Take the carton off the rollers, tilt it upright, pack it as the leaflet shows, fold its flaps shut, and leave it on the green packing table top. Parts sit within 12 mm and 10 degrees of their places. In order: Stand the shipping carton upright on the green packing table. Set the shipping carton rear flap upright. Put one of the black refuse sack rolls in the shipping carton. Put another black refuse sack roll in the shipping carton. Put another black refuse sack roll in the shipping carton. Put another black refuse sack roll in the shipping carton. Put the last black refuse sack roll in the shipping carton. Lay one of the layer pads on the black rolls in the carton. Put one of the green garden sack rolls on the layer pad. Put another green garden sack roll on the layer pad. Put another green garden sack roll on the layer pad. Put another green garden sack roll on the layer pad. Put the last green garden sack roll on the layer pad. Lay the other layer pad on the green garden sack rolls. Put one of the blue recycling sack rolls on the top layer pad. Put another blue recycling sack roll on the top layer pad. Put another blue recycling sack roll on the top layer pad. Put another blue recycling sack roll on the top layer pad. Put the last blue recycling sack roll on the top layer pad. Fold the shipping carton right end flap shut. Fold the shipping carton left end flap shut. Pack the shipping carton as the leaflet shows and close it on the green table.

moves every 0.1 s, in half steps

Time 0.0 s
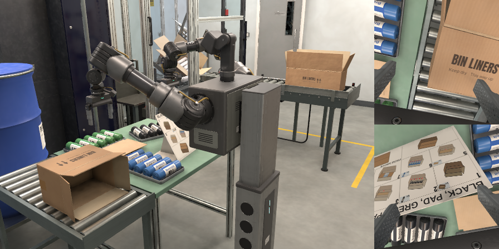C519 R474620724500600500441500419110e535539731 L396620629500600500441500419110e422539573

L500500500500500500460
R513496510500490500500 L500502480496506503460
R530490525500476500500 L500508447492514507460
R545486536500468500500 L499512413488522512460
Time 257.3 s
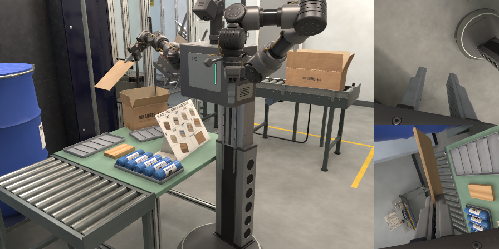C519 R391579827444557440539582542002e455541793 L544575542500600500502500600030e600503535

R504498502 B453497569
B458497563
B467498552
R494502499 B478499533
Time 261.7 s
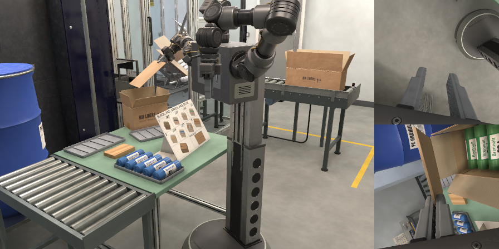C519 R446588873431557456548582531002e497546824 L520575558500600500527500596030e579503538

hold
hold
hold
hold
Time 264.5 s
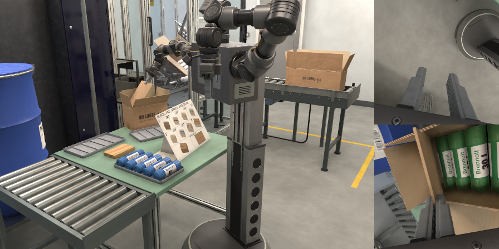C519 R422625861448579467566561543002e486554822 L520575558500600500527500596030e579503538

hold
hold
R500498500500500500540
R500500500500500500540
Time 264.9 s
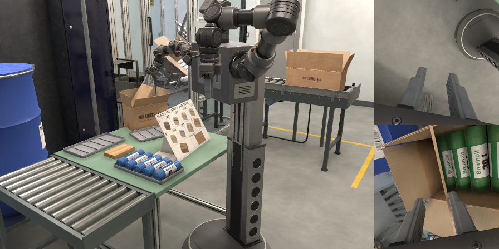C519 R422625861448579467566561543041e485554822 L520575558500600500527500596030e579503538

R498502499500500500540
R496504498500500500540
R496504498500500500535
R497502496
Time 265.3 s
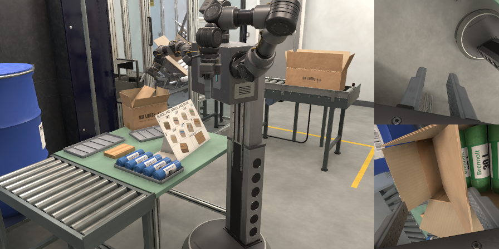C519 R421626861448579467567561543091e485555822 L520575558500600500527500596030e579503538

R499504497501500498500
R505516503506500492500
R514532509513500482500
R520544514516500475500
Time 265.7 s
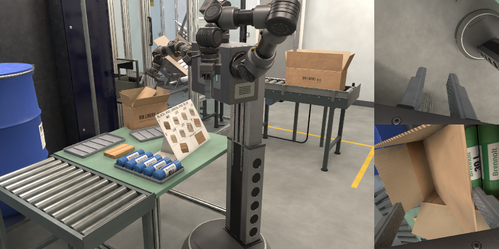C519 R423630861455585471571553546095e484555822 L520575558500600500527500596030e579503538

R524548515519500469500
R525550516520500467500
R524554515521500468500
R524556515521500468500
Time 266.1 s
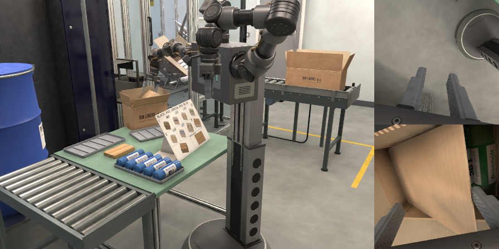C519 R428641865475595484580530551095e477555819 L520575558500600500527500596030e579503538

R522554515521500468500
R520554514521500468500
R516548512520500472500
R510520507511500481500
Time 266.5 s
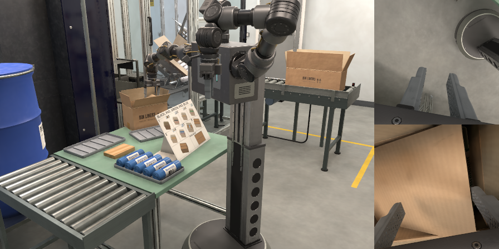C519 R432651867496600497584505554095e469559816 L520575558500600500527500596030e579503538

R505490503
R502470501
R501470498
R501480498
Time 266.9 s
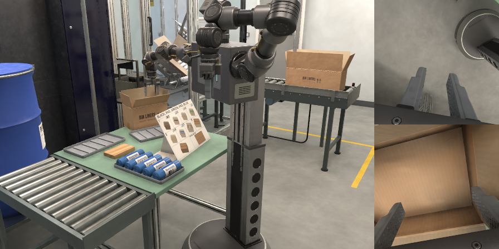C519 R432646867497600498584504554095e466559815 L520575558500600500527500596030e579503538

hold
hold
hold
hold
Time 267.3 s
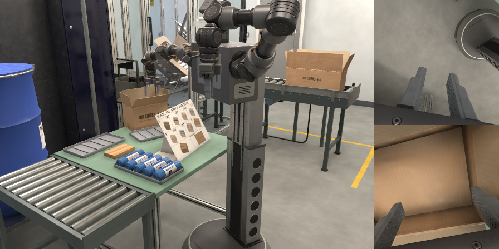C519 R432646867497600498584504554095e466559815 L520575558500600500527500596030e579503538

R482502478502502501467
R464502450502506501500
R462486421500512500500
R476464405501516498500
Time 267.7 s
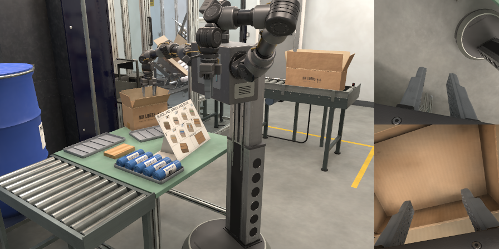C519 R426645856497600499587503549062e469557816 L519575558500600500527500596030e579503538

R485448396502520501500e574464526
R490446394502520501500e558458518
R491454392502522501500e538454509
R488468388500522500500e517458501
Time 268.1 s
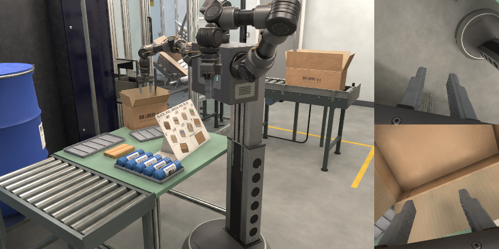C519 R423635835496600502593503536062e481549821 L520575558500600500527500596030e579503538

R486484383500524500500e502464496
R488498380498524499500e482476492
R490504379499524497500e474484490
R491504381498524499500e466496488
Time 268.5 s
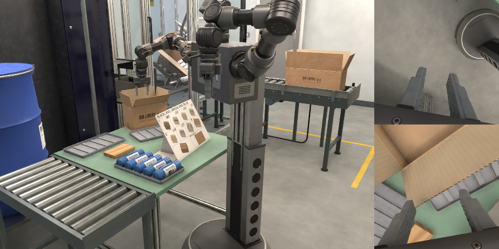C519 R421634811497600503598502520062e480543819 L520575558500600500527500596030e578502538

R491508381501522498500e455500483
R491510383500522500500e448510480
R492522384501522498500e441532479
R492528386500524500500e437550475
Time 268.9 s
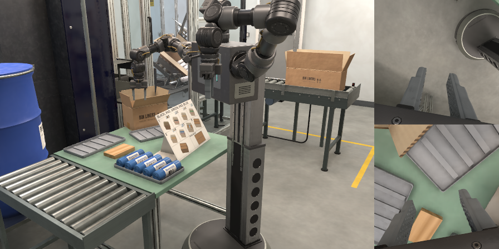C519 R419636791497600505600502506062e470546816 L520574558500600500527500596030e579502538

R492540388501522498500
R494542395501520498500
R496540410501518498500
R496532423501516498500e446550464
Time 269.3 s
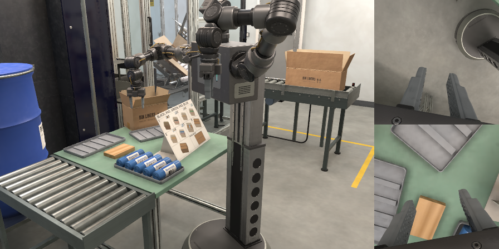C519 R418645768499600506600501490062e456559809 L520575558500600500527500596030e579502538

R496528432501512498500e451532464
R494532422500514500500e441528451
R495540407500518500500e434534438
R494546395501520498500e425532423
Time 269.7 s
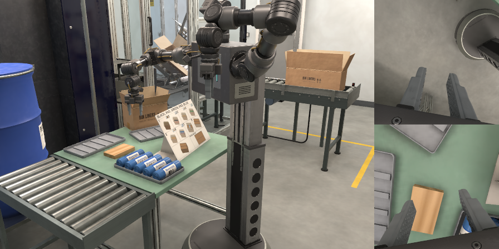C519 R417652751500600506598501479062e444566799 L520575558500600500527500596030e579503538

R493546393501520498500e425522414
R492546388503522499500e422510402
R495544392503522499500e427504396
R495544392501520498500e434502390
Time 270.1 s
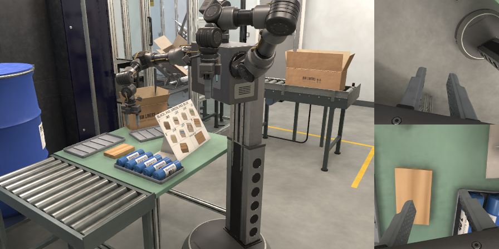C519 R415661729503600508594500465062e429569780 L520575558500600500527500596030e579503538

R495546392500520500500e442498387
R494546394500520500500e453512383
R494544394501520498500e466524389
R494544394501520498500
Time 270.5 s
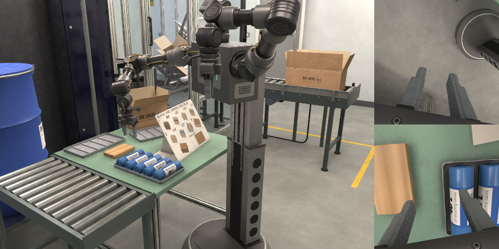C519 R414671707505600508588500452062e419571756 L520575558500600500527500596030e579502538

R494546394500522500500
R495544398500520500500
R497540408500518500500
R496526437500512500500
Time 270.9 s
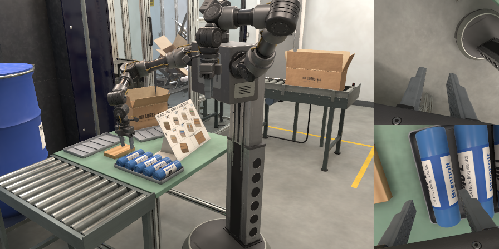C519 R413679688507599508580500440062e417579735 L520575558500600500527500596030e579502538

R499510473
hold
hold
hold
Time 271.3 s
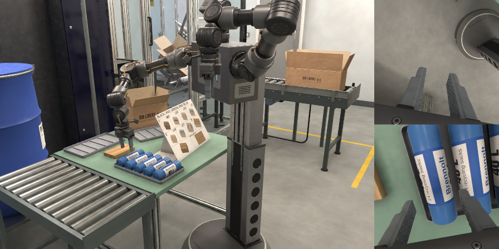C519 R413680686507599508580500439062e417581732 L520574558500600500527500596030e579502538

hold
hold
R498500499
R498500499
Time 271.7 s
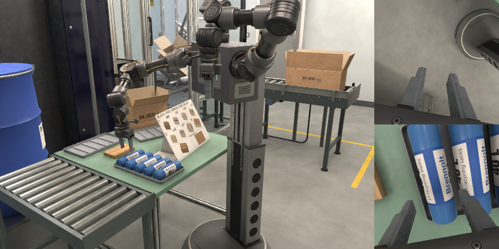C519 R412680686506599508580500439062e417581732 L520575558500600500527500596030e579502538

hold
hold
hold
R500530500
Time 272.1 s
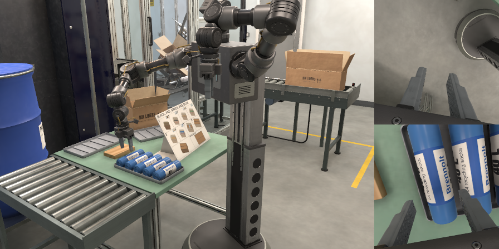C519 R412680686506599508580500439062e417581732 L520575558500600500527500596030e579502538

R500560500
R501578503e512542475
R498570499
R500550500
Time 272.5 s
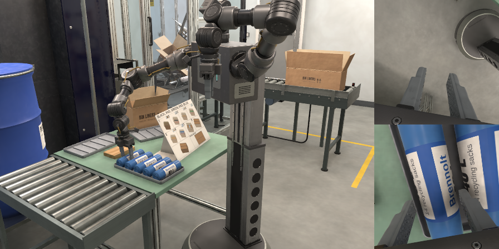C519 R412695686507599508580499440062e419588728 L520575558500600500527500596030e579503538

R502532501
R500514500
hold
R500500500
R500500500500498500460
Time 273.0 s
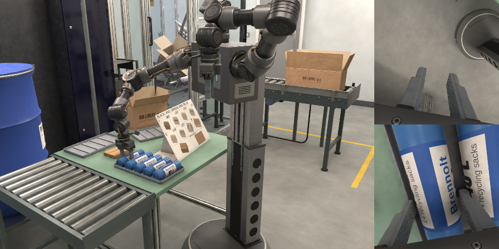C519 R412697686507599508580500440062e420591727 L520575558500600500527500596030e579503538

R500500500500498500460
R500500500500500500460
hold
R500500500500500500490
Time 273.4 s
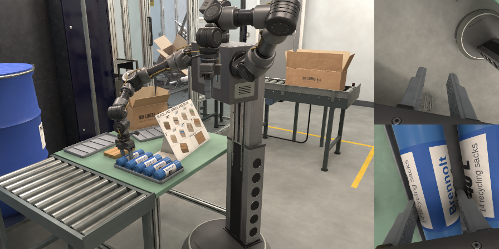C519 R412697686506599508580500440053e420591727 L520575558500600500527500596030e579503538

R500500500500500500490
R500500500500500500490
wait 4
R500474500
R500444500
R500414500
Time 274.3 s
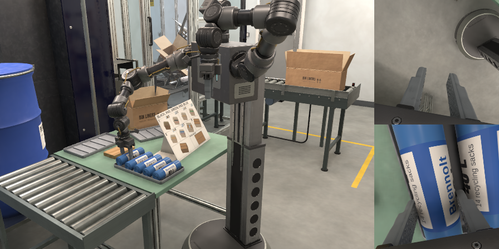C519 R412692686506600508580500440053e419588728 L520575558500600500527500596030e579503538

R497400505500498500500
R484406525503486499500
R468424549503474499500e487438542
R456440566501466498500
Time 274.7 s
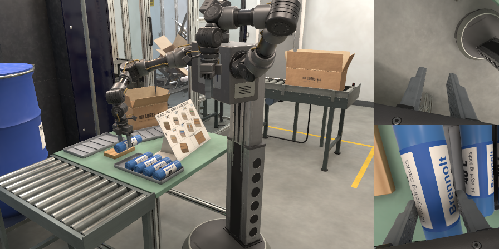C519 R409675691505599509585500448053e416576736 L520575558500600500527500596030e579503538

R451448572500462500500
R450452574500460500500
R450452574500460500500
R453454573500462500500
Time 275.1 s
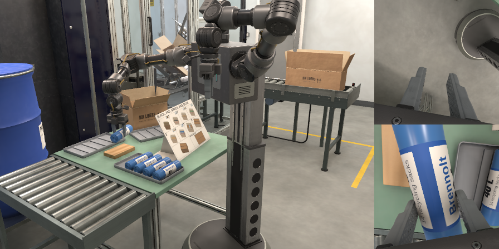C519 R399665705503600509596500473053e416567748 L520574558500600500527500596030e579503538

R454454571502462501500
R452454570502460501500e508456544
R450452569502460501500
R452454570500462500500
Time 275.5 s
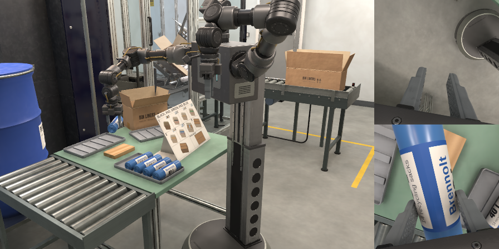C519 R389655720500599510600500500053e418559758 L520574558500600500527500596030e578502538

R454454571500462500500
R452454570502460501500
R453454568502460501500
R452456566502462501500
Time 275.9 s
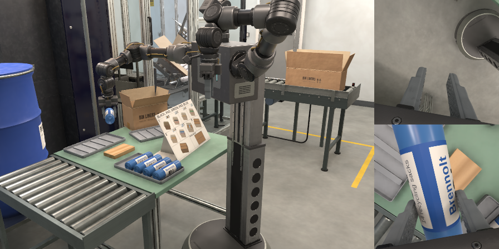C519 R381647732498599510597500524053e421553766 L520575558500600500527500596030e579502538

R452456566500462500500
R452456566502460501500
R454456567502460501500
R454456565502460501500
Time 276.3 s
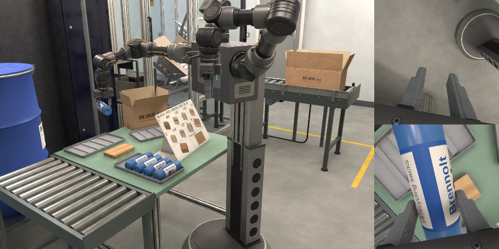C519 R371639746495599509587500550053e423549770 L520575558500600500527500596030e579502538

R454456565500460500500
R452454566502460501500e501474494
R453456564502462501500e498474486
R454456560502462501500
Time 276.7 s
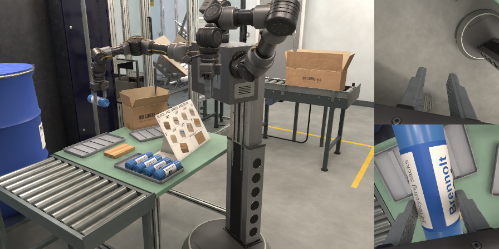C519 R361629760493599507568500574053e423545769 L520575558500600500527500596030e579503538

R459462556502466501500
R475478535502480501500
hold
R500498500500498500500
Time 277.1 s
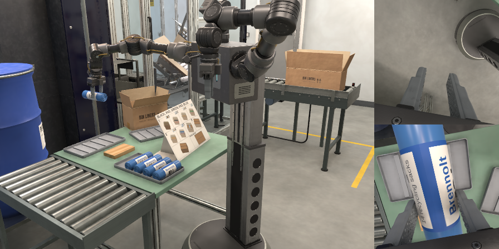C519 R355624768492599506555500583053e421543765 L520575558500600500527500596030e579503538

hold
hold
hold
hold
B500500499
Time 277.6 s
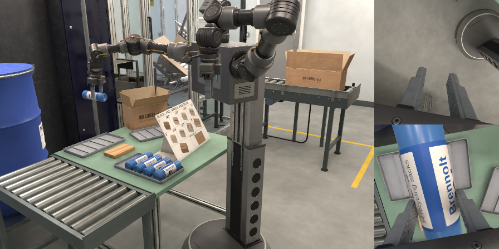C519 R355624768492599506555500584053e421543765 L520575558500600500527500596030e579503538

B500500491
B500500477
R502500505 L499500502 B500500459
B500500444
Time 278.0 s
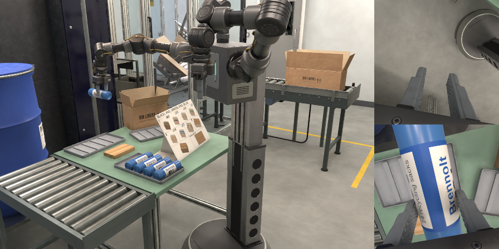C519 R363624783492599507561499579053e426543772 L510575560500600500535500594030e570503537

R500502509 B500500434
L497498505 B500500427
R503498504 L499498502 B500500427
B500500431
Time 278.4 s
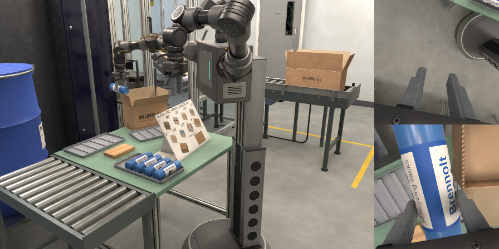C519 R387624821494600508576500565053e447543797 L486574573500600500553500585030e541502537

B500500440
R500496496 B500500451
B500500468
R496498494 L502502496 B500500485
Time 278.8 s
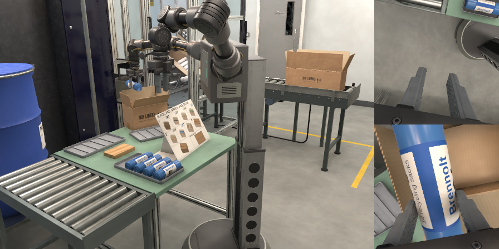C519 R406624841494600508583500555053e465543811 L474574583500600500563500578030e520502541

R494498493502500501500 L503502495
hold
L503500495
hold
